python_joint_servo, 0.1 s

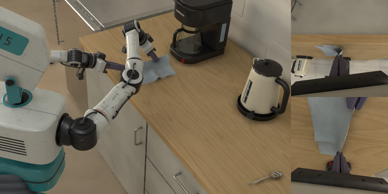R joints 93 19 -75 39 -129 84 -116, 742 -338 926, 42 -35 -83, 71 70 7, 2. L joints 94 2 -98 72 -121 28 -126, 629 -215 925, 56 -68 -47, 70 69 -18, 3. Torso joints 236. Camera -941 -681 2126, 75 17 -64, 25 -97 3
right.servo_j([1.625, 0.335, -1.312, 0.679, -2.249, 1.468, -2.025])
right.gripper.move(0.002)
left.servo_j([1.633, 0.039, -1.709, 1.255, -2.109, 0.484, -2.202])
left.gripper.move(0.003)
torso.move(0.236)

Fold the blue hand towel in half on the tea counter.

right.servo_j([1.674, 0.368, -1.308, 0.715, -2.237, 1.532, -2.023])
left.servo_j([1.692, 0.031, -1.692, 1.258, -2.004, 0.496, -2.266])
